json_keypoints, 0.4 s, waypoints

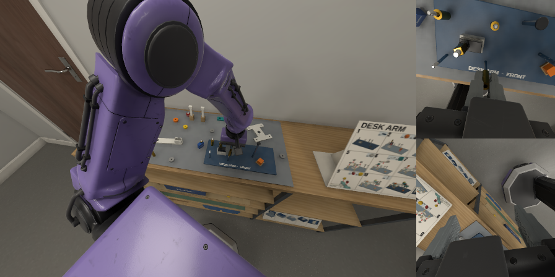R 391 -336 301, 0 0 -100, -99 10 0, 94. L 444 147 103, 0 0 -100, 41 -91 0, 13. Base. Head 34 52. Camera 113 42 614, 52 34 -78, 56 -83 0
{"right": {"points": [390.6, -335.4, 421.4, 447.3, -341.5, 301.4, 333.9, -329.5, 301.4]}, "left": {"points": [444.2, 146.8, 223.3, 450.8, 131.9, 103.3, 437.5, 161.8, 103.3]}, "base": [0.0, 0.0, 0.000], "head": [0.589, 0.901]}

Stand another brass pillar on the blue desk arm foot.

{"left": {"points": [444.5, 146.0, 216.3, 448.5, 136.9, 96.3, 440.4, 155.1, 96.3]}, "base": [-0.1, 0.0, 0.000]}
